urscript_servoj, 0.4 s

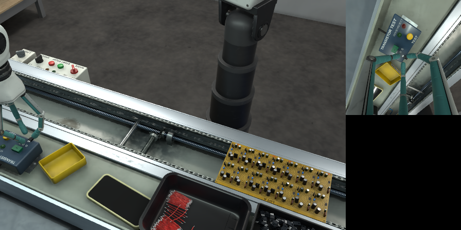R joints 73 40 -90 69 -99 75 8, 606 -226 66, 0 0 -100, -93 -37 0, 22, tips 0 -17 200, 15 9 199, -15 8 199. Torso joints 418. Base. Camera 735 469 730, -49 -51 -71, -72 69 0
servoj([1.2735, 0.6954, -1.5704, 1.2030, -1.7309, 1.3007, 0.1467])
rq_move(223)
set_thumb([0.000, -0.017, 0.200])
set_index([0.015, 0.009, 0.199])
set_middle([-0.015, 0.008, 0.199])
set_torso([0.418])
set_base([0.000, 0.000, 0.0000])

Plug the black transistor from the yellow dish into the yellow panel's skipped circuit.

servoj([1.2662, 0.7832, -1.5738, 1.3446, -1.7778, 1.1989, -0.1042])
rq_move(240)
set_thumb([0.000, -0.011, 0.198])
set_index([0.009, 0.005, 0.197])
set_middle([-0.008, 0.005, 0.197])
